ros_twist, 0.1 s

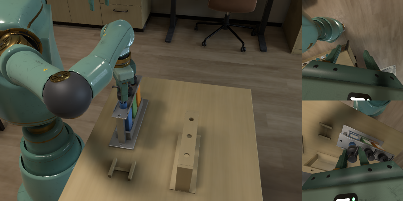R 341 -260 193, 0 0 -100, -17 99 0, 31. L 331 236 293, -7 11 -99, 86 51 0, 68. Base. Camera 265 -966 776, 18 73 -66, 97 -24 0

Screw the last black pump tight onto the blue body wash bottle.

right_twist: {linear: {x: 0.002, y: 0.001, z: -0.031}, angular: {x: 0.00, y: 0.00, z: 0.06}}
right_gripper: {position: 0.000}
left_twist: {linear: {x: 0.000, y: 0.000, z: 0.000}, angular: {x: 0.00, y: 0.00, z: 0.00}}
left_gripper: {position: 0.068}
cmd_vel: {linear: {x: 0.000, y: 0.000}, angular: {z: 0.00}}
